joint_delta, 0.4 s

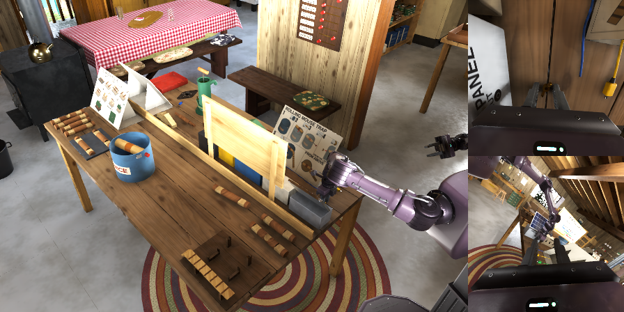R joints 78 83 -96 102 0 70 -153, 450 -223 262, 0 100 0, 70 0 72, 32. L joints 100 37 -128 81 -59 13 -23, 533 256 4, 1 0 -100, 37 -93 0, 28. Torso joints 745. Base. Camera -524 1099 1339, 74 -25 -63, -33 -94 -1

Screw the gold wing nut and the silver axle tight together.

L501497500493495508496472 B500500500
